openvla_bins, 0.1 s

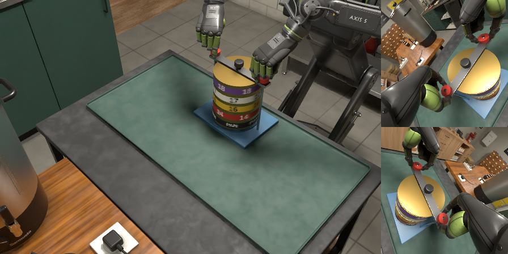R 77 -232 1183, 4 71 70, -20 69 -69, 11, tips 14 28 124, 15 65 126, 7 44 70, -10 40 63, -21 39 57. L 206 -139 1083, 4 71 70, 94 -26 22, 11, tips 16 -29 123, 17 -67 125, 7 -44 71, -10 -40 63, -21 -39 57. Camera 899, -3 -71 -70

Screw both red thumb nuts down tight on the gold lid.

128 128 128 129 149 149 0 128 128 128 127 128 128 128 128 128 128 128 127 128 128 128 128 127 128 129 149 149 0 128 128 128 128 129 127 128 128 128 128 128 128 128 128 127
